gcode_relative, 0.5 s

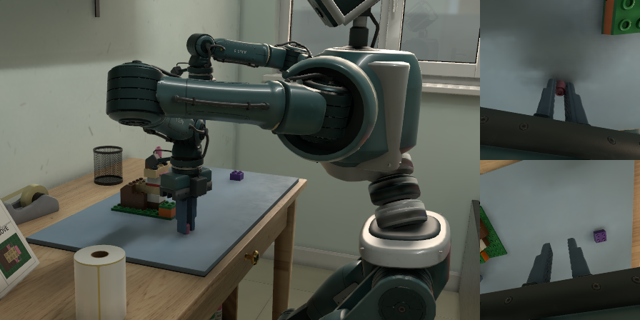R 474 -225 188, 1 0 -100, -3 -100 0, 25. L 344 131 29, 0 0 -100, -33 -94 0, 15. Base. Camera -134 1160 449, 32 -92 -23, -94 -34 4

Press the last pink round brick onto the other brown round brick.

T2 G91 G1 X2.7 Y-2.1 Z47.7 A0.0 B0.0 C0.0 S0.0
